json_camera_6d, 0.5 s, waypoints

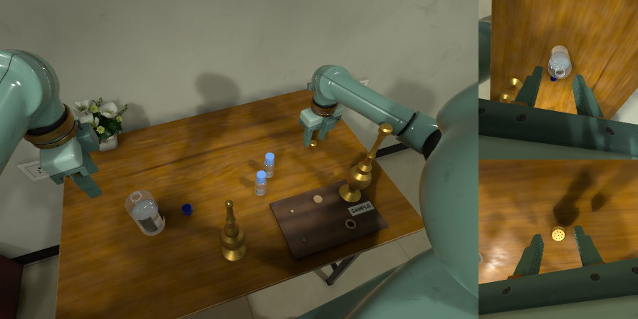R 226 -62 845, 2 61 79, 90 -36 25, 45. L -266 35 505, 2 61 79, -40 -72 57, 44. Camera 678, -2 -61 -79
{"right": {"position": [0.226, -0.062, 0.845], "rotation": [-0.435, -0.707, 0.557, 0.900, -0.358, 0.248], "gripper": 0.045}, "left": {"position": [-0.266, 0.035, 0.505], "rotation": [-0.915, 0.333, -0.229, -0.403, -0.718, 0.568], "gripper": 0.044}}

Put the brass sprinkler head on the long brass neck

{"right": {"position": [0.227, -0.049, 0.861], "rotation": [-0.435, -0.709, 0.555, 0.900, -0.358, 0.248], "gripper": 0.045}, "left": {"position": [-0.266, 0.035, 0.506], "rotation": [-0.915, 0.333, -0.228, -0.403, -0.718, 0.568], "gripper": 0.044}}
